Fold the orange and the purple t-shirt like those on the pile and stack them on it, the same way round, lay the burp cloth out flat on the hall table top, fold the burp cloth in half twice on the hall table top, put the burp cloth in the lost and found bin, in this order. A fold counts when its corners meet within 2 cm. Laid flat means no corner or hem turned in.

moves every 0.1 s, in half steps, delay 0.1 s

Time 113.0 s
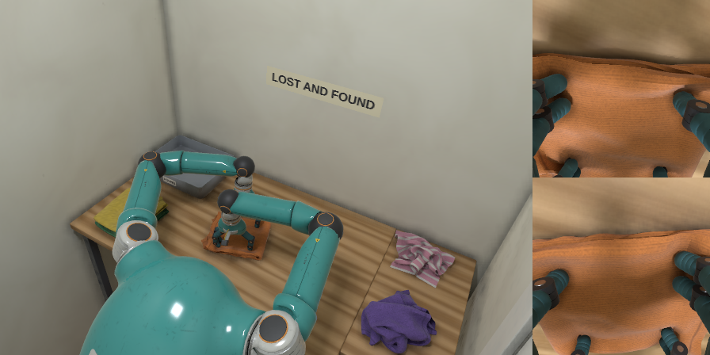C540 R479771482504599517402500520090t500446645i512553647m488553646e543706438 L485770508498600492598500480090t500554645i512447646m488447647e411715516

R512500482498480500500 L491500486498478500500
R512500484498478500500 L492500484500480500500
R512500482500478500500 L490500481500480500500
R512500484500480500500i500501500 L490500483500478500500
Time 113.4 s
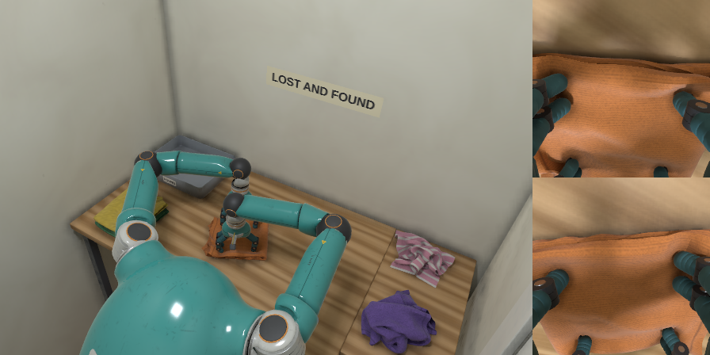C540 R482771477501599517400500502090t500445645i512552647m488553646e549705434 L483770504500600492600500498090t500554645i512447647m488447647e407714516

R512502486500480500500 L492500484500478500500
R511502488500482500500 L493502486500482500500
R509502488500484502500t500501500 L495502488498484500500i500500499
R506502491500488502500t500501501 L494502490498488500500
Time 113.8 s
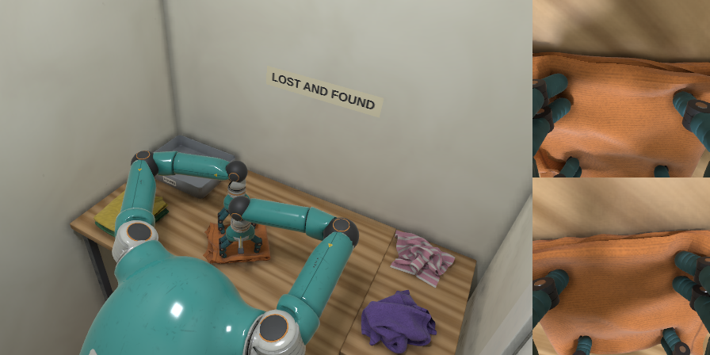C540 R484771474498599517401500487091t500445645i512553647m488553646e553706432 L481770501501600492599500514090t500554645i512447647m488447647e405714515

R503502495498492500500 L498502493500492500500
L499500496
R500502498500498500500
hold
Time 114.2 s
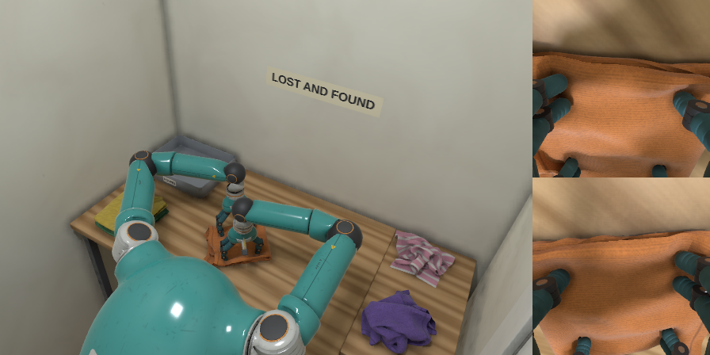C540 R485771473497599516402500482090t500446646i512553647m488553646e554706431 L480770500502600492598500519090t500554645i512447646m488447647e405714515

hold
R502500499500498500500t500500499 L499500498500496500500i500500501
R505500497500494500500 L498500493500492500500
R506502493500488500500 L495500488500488500500
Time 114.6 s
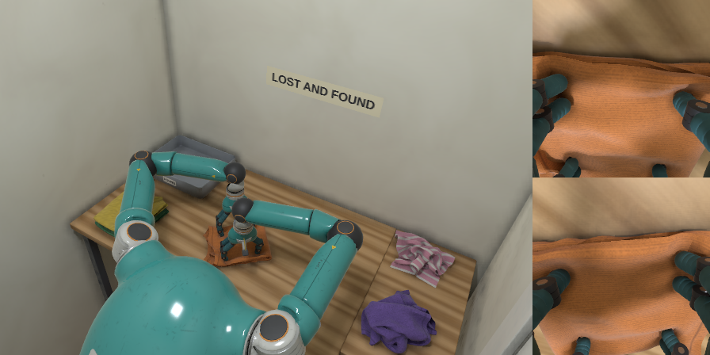C540 R485771473496599516402500481090t500446646i512553647m488553646e555706431 L480770499502600492598500521090t500554645i512447646m488447647e404713515

R508502492500484500500t500499500 L493500488500486500500
R511500490500482500500 L493500486500482500500
R513500489500480500500 L494500482500480500500
R513500487500480500500 L493500480500480500500e492488498
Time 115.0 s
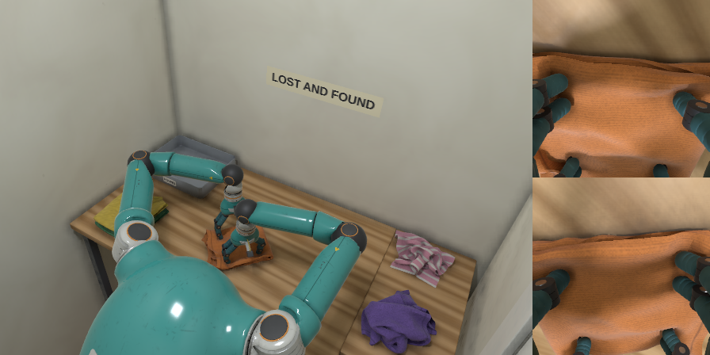C540 R487771471494599516405500469090t500446645i512553647m488553646e558707428 L479770497503600492595500532090t500554645i512447647m488447647e403713515

R509502488500480500500 L493502480498478500500
R509500488500478500500 L491502479498478500500
R511500488500478500500 L491502479500480500500
R511500488500480500500 L493500480500480500500i500499499
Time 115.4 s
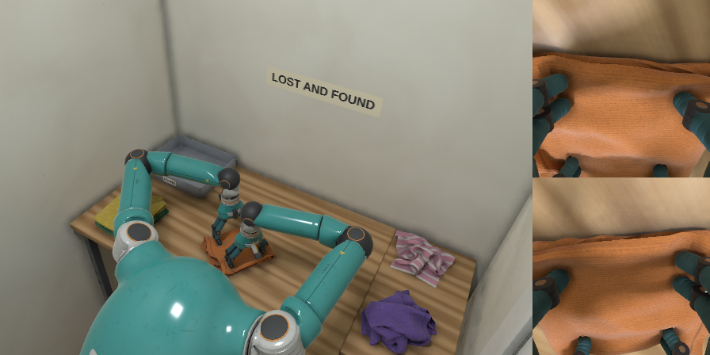C540 R489771468492599515411500454090t500446645i512553647m488553646e562708426 L477770492505600493588499547090t500554645i512447647m488447647e401711515

R511500488500480500500 L494500480500478500500
R509500490500478500500 L494500480500478500500
R509500490500478500500e511494488 L494500480500480500500
R511500490500478500500e511496488 L493500478500480500500
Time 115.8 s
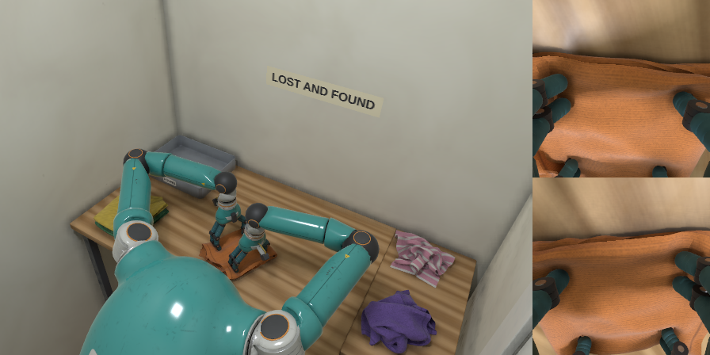C540 R491771466490599514419500442090t500446645i512553647m488553646e564708424 L476770488505600494581499559090t500554645i512447646m488447647e400711515

R511500490500478500500i500500499 L493502476500478500500
R508500492498480500500 L493502476498478501500
R508498494500480500500 L493498476498480500500
R506500493500480500500 L494498474500480500500i500500501
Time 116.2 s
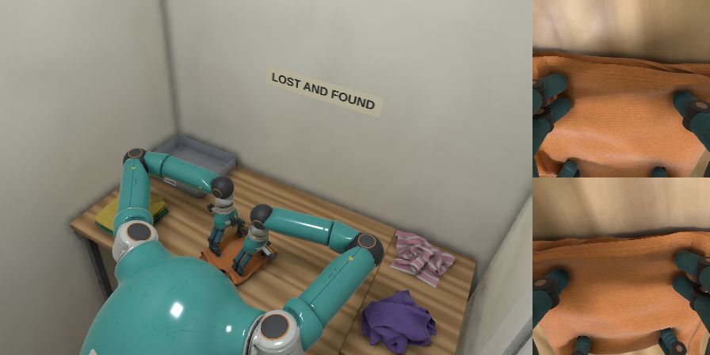C540 R493771463488599511431500428090t500446645i512553646m488553646e567708421 L474770483506600494569500573090t500554645i512447646m488447647e400711514

R506500491500480500500i500500501 L495498476500480500500
R508500494500480500500 L497500479500482500500
R508500494500484500500 L498500481500484500500
R505500495500488500500 L499500487500488500500
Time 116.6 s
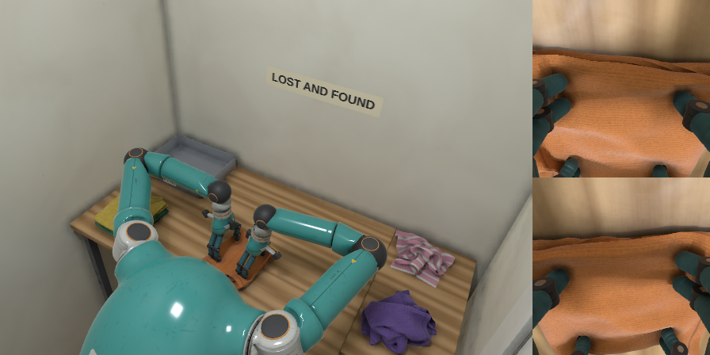C540 R495771462486599510442500418091t500445645i512553647m488553646e569709419 L473770478507600495557500582090t500554645i512447647m488447647e402710515

R503500497500492500500 L498502491500490500500
R502500499500496500500
L500500498
hold
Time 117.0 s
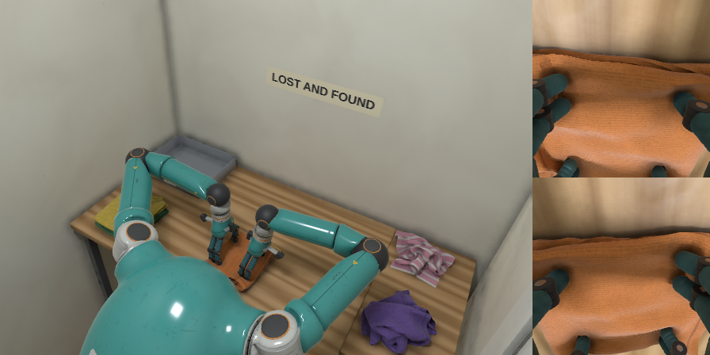C540 R496771461485599509446500416090t500445645i512553647m488553646e569709419 L473770476508600496552500585090t500554645i512447647m488447647e402710515

L500500500i500500499
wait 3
B499500500
B497500500
B496500500
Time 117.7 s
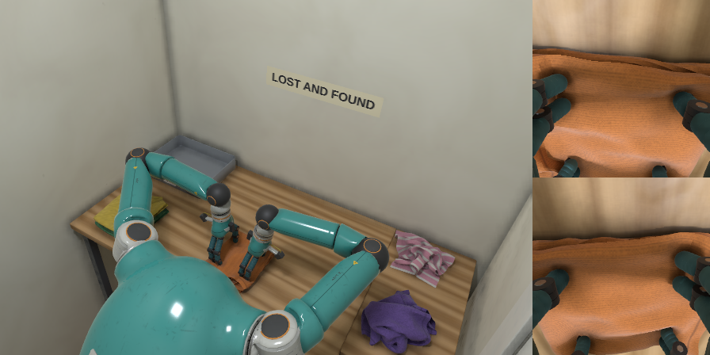C540 R496771461485599509446500416091t500445645i512553647m488553646e569709418 L473770476507600496553500585090t500554645i512447646m488447647e402710514

B495500500
B494500500
B493500500
B492500500
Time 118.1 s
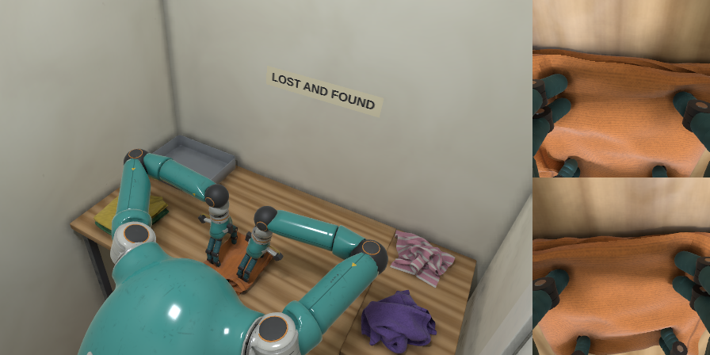C540 R494771459485599509446500416090t500445645i512553647m488553646e567709416 L471770474507600496553500585090t500554645i512447646m488447647e401710512

B490500500
B490500500
B490500500
B490500500
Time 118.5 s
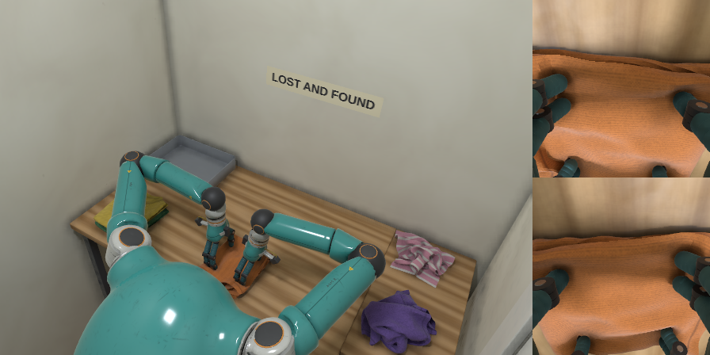C540 R492770455485599509446500416090t500445645i512553647m488553646e565709413 L469770470508600496553500585090t500554645i512447646m488447647e398710509

B490500500
B490500500
B491500500
B492500500
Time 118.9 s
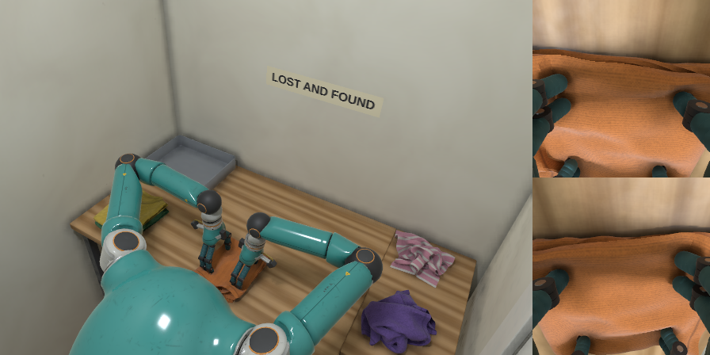C540 R489771452485599509446500416090t500445645i512553647m488553646e562709409 L466770467507600496553500585090t500554645i512447646m488447647e395710505

B493500500
B494500500
B495500500
B496500500
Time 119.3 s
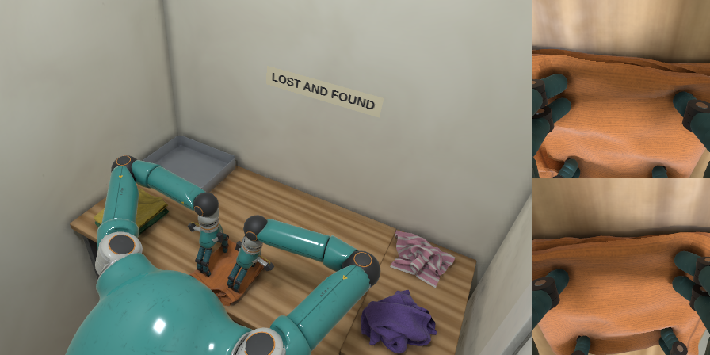C540 R487770450485599509446500416090t500445645i512553647m488553646e560709407 L464770465508600496553500585090t500554645i512447646m488447647e394710503

hold
hold
B499500500
B497500500
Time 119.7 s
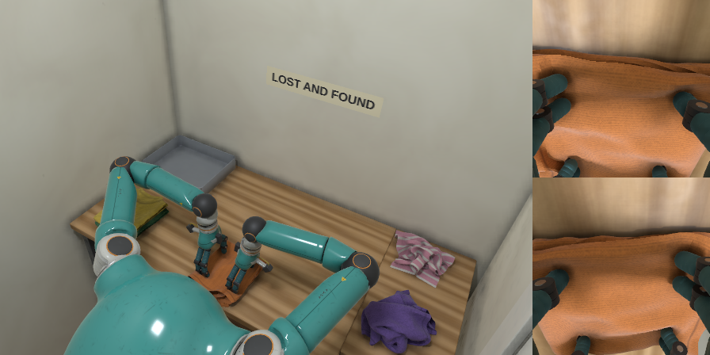C540 R487771449485599509446500416090t500445645i512553647m488553646e560709406 L464770464507600496553500585090t500554645i512447646m488447647e393710503

Li500500501 B495500500
B493500500
B492500500
B491500500
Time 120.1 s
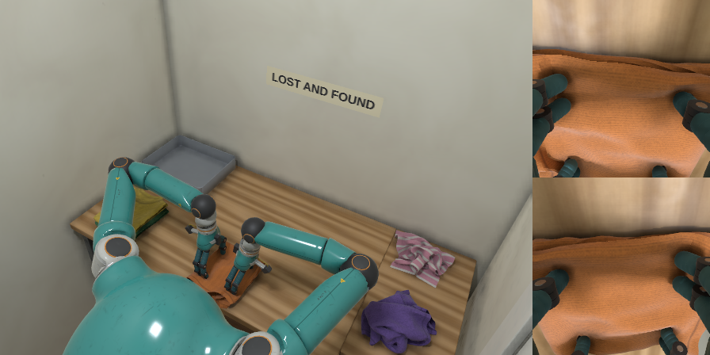C540 R485771447485599509446500416090t500445645i512553647m488553646e558709404 L462770462507600496553500585090t500554645i512447647m488447647e392710500

B490500500
B490500500
B490500500
Li500500499 B491500500
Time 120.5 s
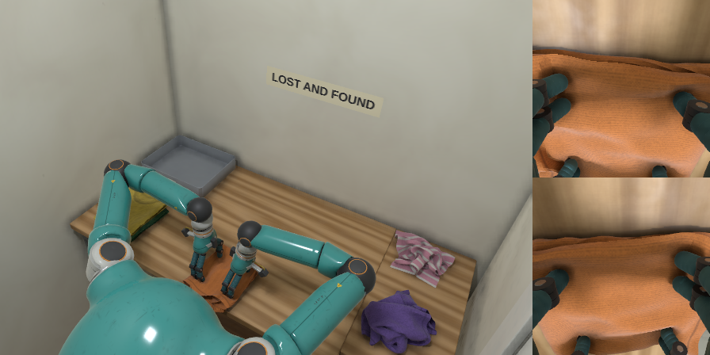C540 R483770444485599509446500416090t500445645i512553647m488553646e556709401 L460770459507600496553500585090t500554645i512447647m488447647e389710497

B492500500
B492500500
Li500499500 B494500500
B495500500
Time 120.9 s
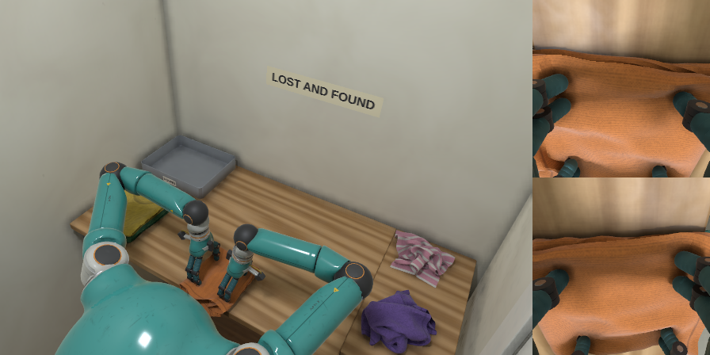C540 R481771441485599509446500416090t500445645i512553647m488553646e554709398 L458770456507600496553500585090t500554645i512448646m488447647e387710494

hold
hold
hold
R499500498 L499500498
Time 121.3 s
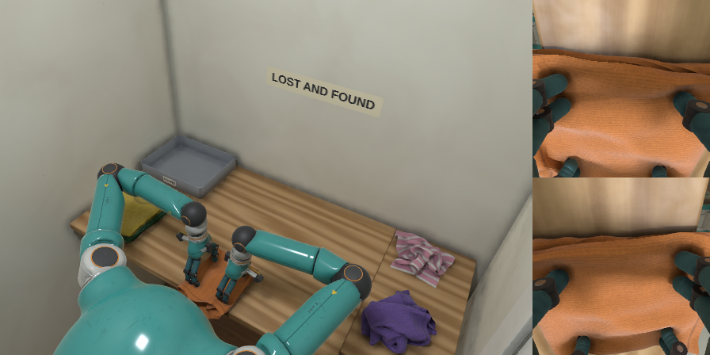C540 R480771440485599509446500416090t500445645i512553647m488553646e553709398 L457770455507600496553500585090t500554645i512447646m488447647e387710494

R496500493 L496500491
R493500486 L491500486
R492498484 L489498485
R494486490 L492488490
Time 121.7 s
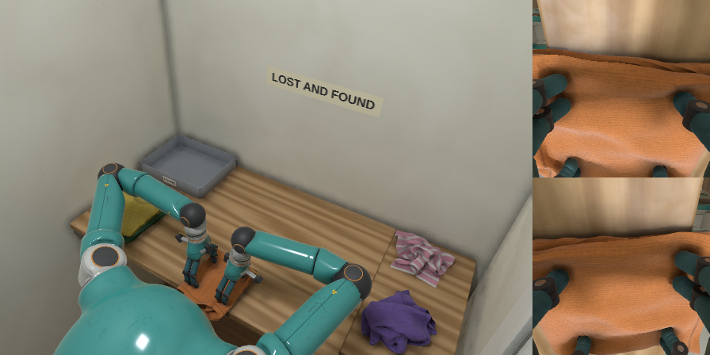C540 R479771438485599509446500416090t500445645i512553647m488553646e553709397 L456770453507600496553500585090t500554645i512447646m488447647e387710494

R499476498 L495478495
R500474502 L498474500
R500474502 L500472500
R503474503 L503474503
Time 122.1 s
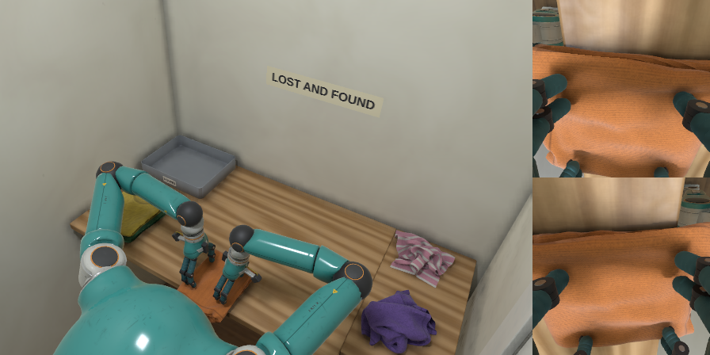C540 R478766437485599509446500416090t500445645i512553647m488553646e553707397 L455766452508600496553499585090t500554645i512447646m488447647e386708493

R505474505 L505474505
R504474507 L506474508
R504476507 L508476510
R508478510 L509478513
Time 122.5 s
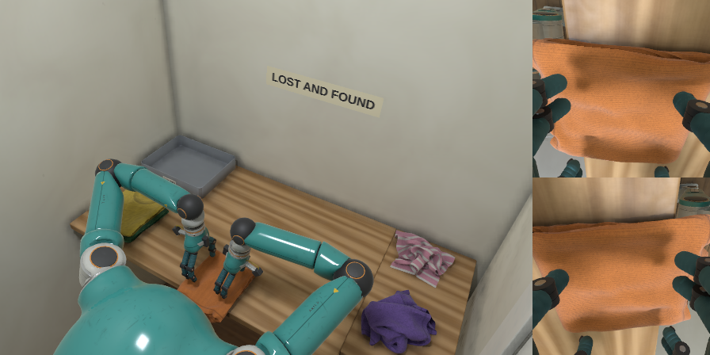C540 R479760438485598509446500416090t500445645i512553647m488553646e553704397 L456759453508600496552500585090t500554645i512447646m488447647e386705493

R509478513 L509478513
R509478514 L509478513
R508478516 L509480513
R509482514 L511482513
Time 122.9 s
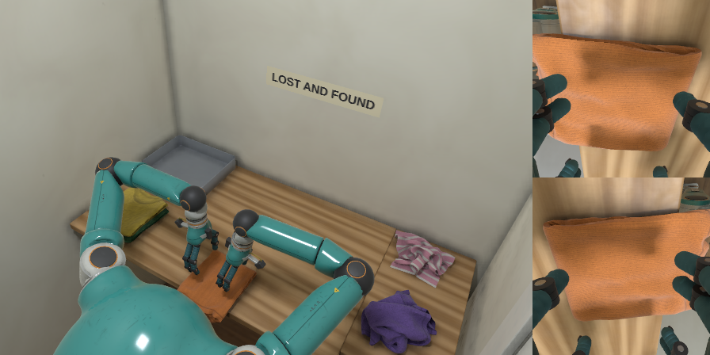C540 R481756441485598509446500416090t500445645i512553647m488553646e553702396 L458755456508600496553500585090t500554645i512447646m488447647e387704493

R509486513e499488498 L511486513
R508490510 L507490512
R507494506 L504494507
R503496503
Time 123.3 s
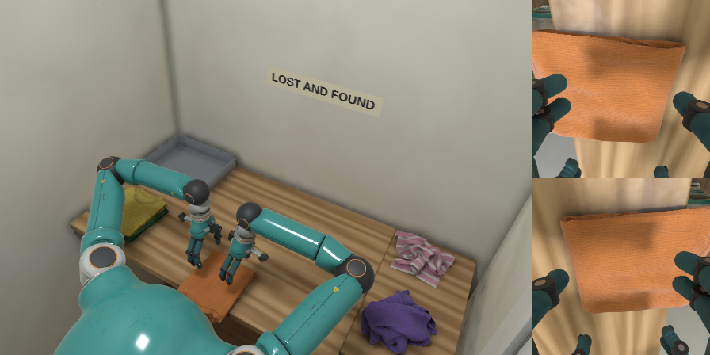C540 R483752444485599509446500416090t500445645i512553647m488553646e553700396 L460752459507600496553500585090t500554645i512447646m488447647e388703493

hold
R500500500 L500500502
hold
L500500500 B499500500
B493500500
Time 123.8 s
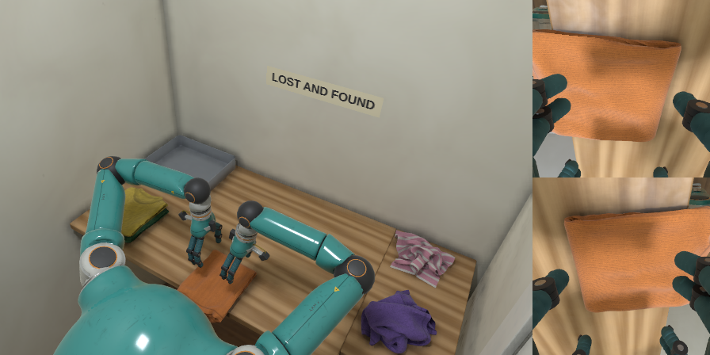C540 R483752444485599509446500416090t500445645i512553647m488553646e553700396 L460752459507600496553500585090t500554645i512447646m488447647e388703493

B482500500
B469500500
B457500500
B448500501
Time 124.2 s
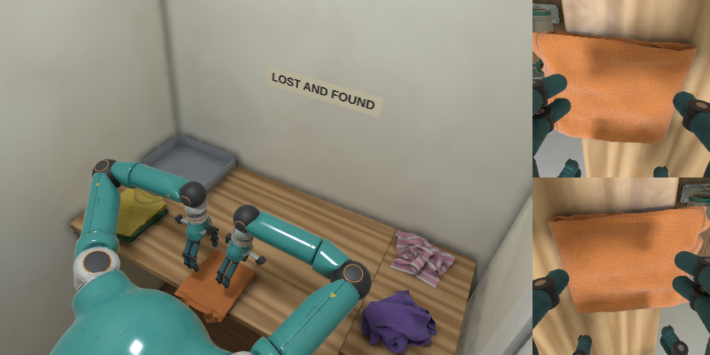C540 R478752437485599509446499416090t500445645i512553647m488553646e545700386 L455752451507600496553500585090t500554645i512447646m488447647e381703483

B441500501
B438500500
B438500500
B440500500
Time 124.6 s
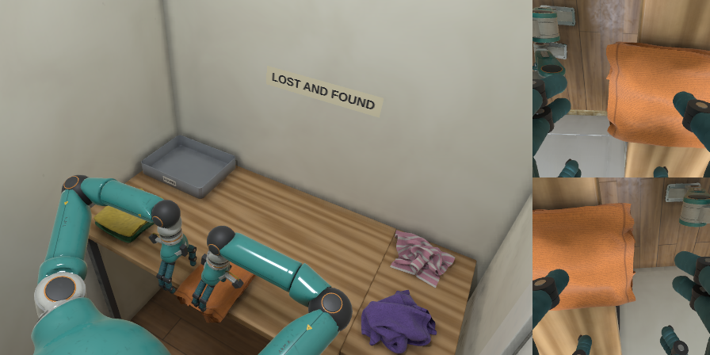C540 R462752415485599509447500416090t500445645i512553647m488553646e529700365 L439752430507600496552500585090t500554645i512447646m488447647e364703461

B445500501
B453500501
B462500500
B474500500
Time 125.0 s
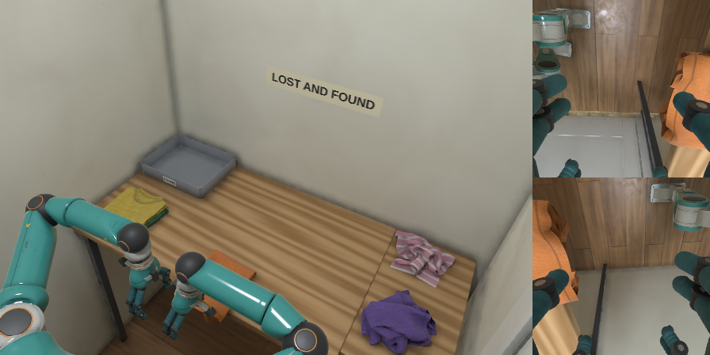C540 R448752397485599509447500415090t500445645i512553647m488553646e517700347 L424751411508600496552499585090t500554645i512447646m488447647e351703444

B487500500
hold
hold
hold
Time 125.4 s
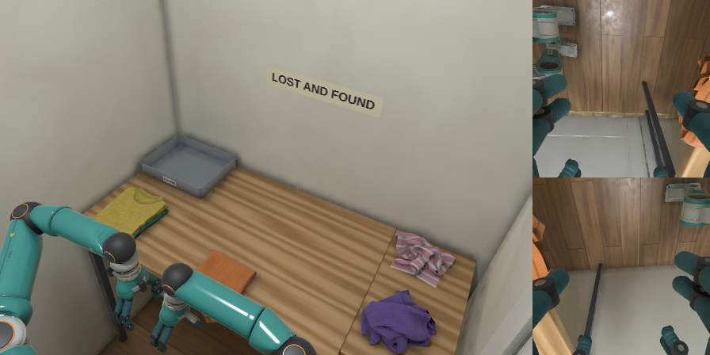C540 R445752393485599509447500415090t500445645i512553647m488553646e514700345 L421752407508600496552499585090t500554645i512447646m488447647e349703441

hold
hold
hold
hold
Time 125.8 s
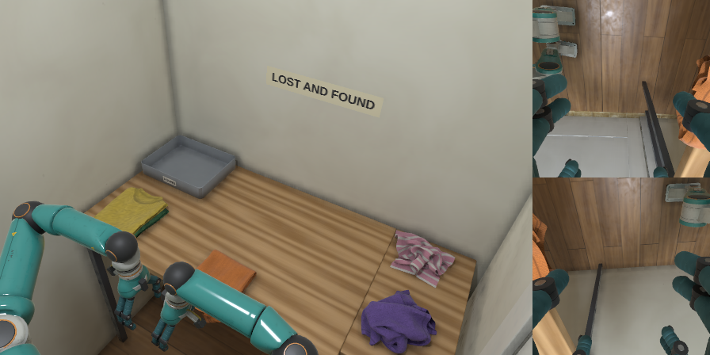C540 R445752393485599509447500415090t500445645i512553647m488553646e515700345 L422752408507600496552500585090t500554645i512447646m488447647e350703442

hold
Le495480495
Le492462490
Le491456487
Le491458487
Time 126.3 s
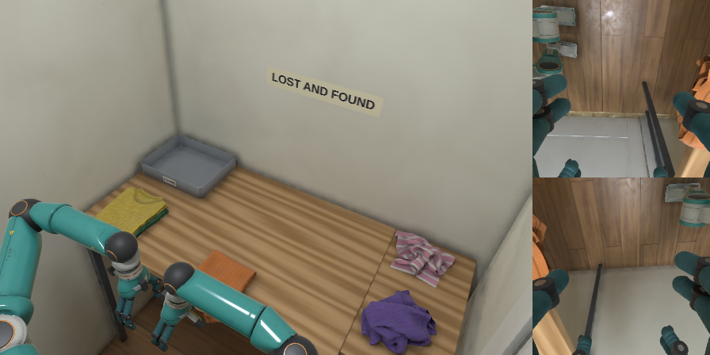C540 R445752393485599509447500415090t500445645i512553647m488553646e515700345 L422752408507600496552500585090t500554645i512447646m488447647e348697440

Le493464488
Le495464486
Le497462485
Le497462485
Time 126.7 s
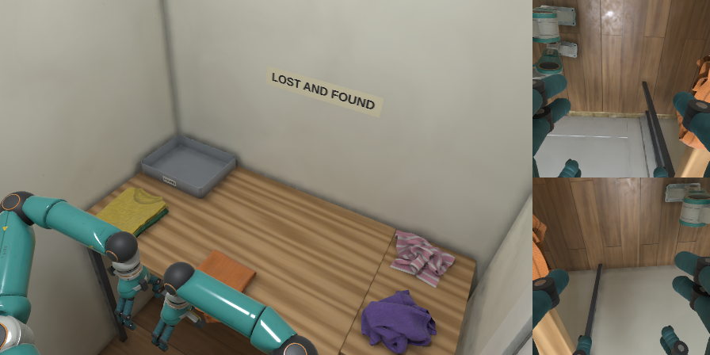C540 R445752393485599509447500415090t500445645i512553647m488553646e515700345 L422752408507600496552500585090t500554645i512447646m488447647e347688437

Le495462485
R500502500 L500502500e499470487
R502504500504500499500 L501504502504500499500e503490495
R503508503509500496500 L505508503509500496500e508502500
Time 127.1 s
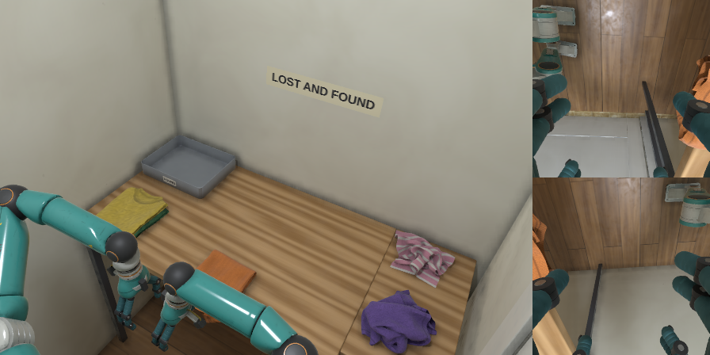C540 R445752393485598509447500415090t500445645i512553647m488553646e515700345 L422752408508600496552499585090t500554645i512447646m488447647e347683434

R507514504514498495500 L507512504515498495500
R509518504518498494500 L509516504519498496500
R511522505520500493500 L509520506522498495500
R512522509523500491500 L510522509524498493500
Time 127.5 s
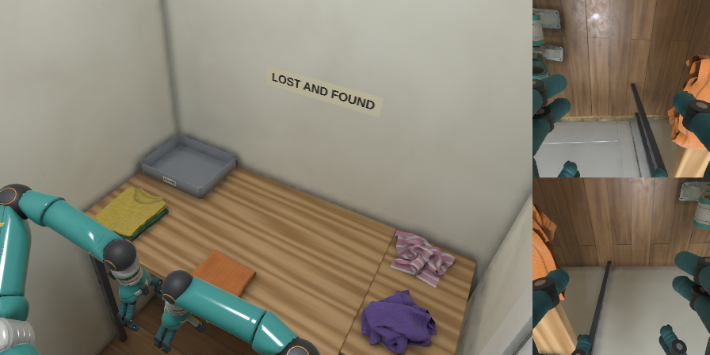C540 R447755394490597520448512416090t500445645i512553647m488553646e517701343 L424755409511599509551487585090t500554645i512447646m488447647e351682435

R512524509525498492500 L512522509524498493500
R514524510525498492500 L515520508524498493500
R514522512523498491500 L512520509524498493500
R513520513523498491500 L512520511524498493500
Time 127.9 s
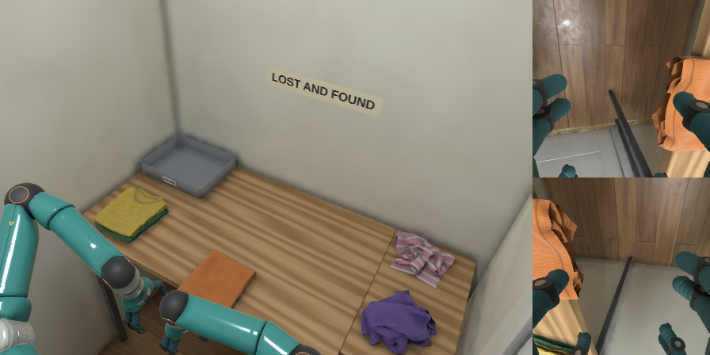C540 R450760397496593538450531419090t500445645i512553647m488553646e519704340 L426760411515595527549469582090t500554645i512447646m488447647e358682435

R511518513520500493500 L512520511522500493500e541480491
R510518511520500493500 L512518509520500494500e552434465
R508516510518498492500 L513516505518500494500e571392429
R508518508516498494500 L510514509518498494500e584380401
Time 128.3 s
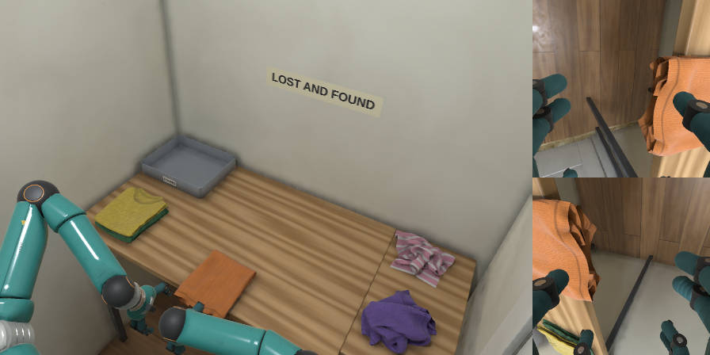C540 R453764400501586552453546425090t500445645i512553647m488553646e520707340 L429764414520589542547454576090t500554645i512447646m488447647e371669427

R510516509515498495500 L507512514515496495500e580412406
R511516513518498494500 L508514518517496496500e579456428
R513520515521498491500 L512520519522496495500e578494459
R516524518523498489500 L516522520523496491500e565528493
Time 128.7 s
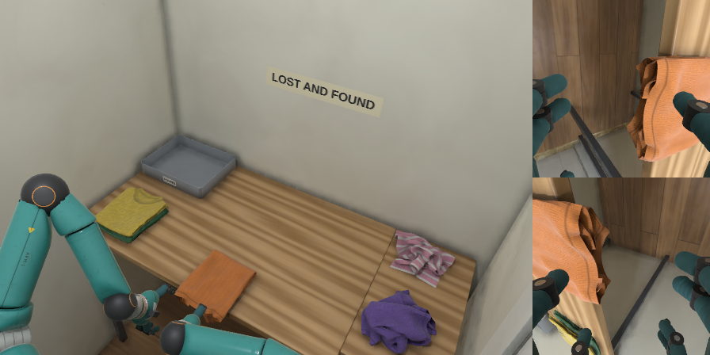C540 R455768403504578562457558431091t500445645i512553647m488553646e521712339 L432767417522581554543442569090t500554645i512447646m488447647e388658412

R518524521523498489500 L517522523523496491500e553548519
R519522523523498489500 L517520523523496491500e547558528
R521522524523498491500 L519520523523496491500e545564527
R522520522521498491500 L520520521523498491500e539564528
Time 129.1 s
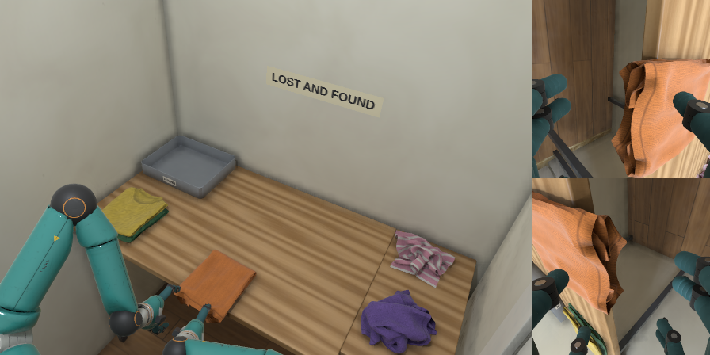C540 R459773408509566575463572441091t500445645i512553647m488553646e523720338 L435771422526569568536428559090t500554645i512447646m488447647e399670416

R520516521518498492500 L518516521520498493500e529560525
R513512515514498493500 L512512517516498494500e520548521
R510508511510498494500 L509510513509498496500e511536515
L505508505505498497500
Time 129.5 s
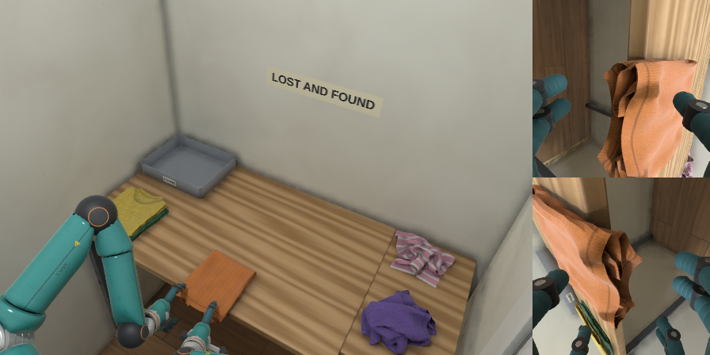C540 R463776412512555582469581450091t500445645i512553647m488553646e523724336 L439774427528558577531419550090t500554645i512447646m488447647e403680421

R501502502
R500500502502500500500
hold
hold
